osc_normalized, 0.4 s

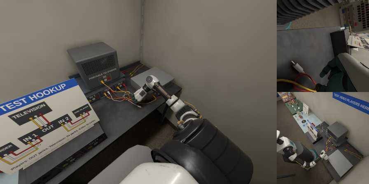R 453 -336 60, 52 20 -83, -37 93 0, 7, tips 15 31 125, 16 63 126, 6 44 74, -10 40 66, -21 39 60. Base. Head -38 45. Camera 67 -55 668, 53 -43 -73, -62 -79 1

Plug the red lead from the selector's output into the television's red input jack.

[0.003, 0.004, -0.166, -0.006, -0.008, 0.016, 0.84, 0.000, 0.000, 0.000, 0.000, 0.000, 0.000, 0.000, 0.000, 0.000, 0.000, 0.000, 0.000, 0.000, 0.000, 0.000, 0.000, 0.000, 0.000, 0.000, 0.000]
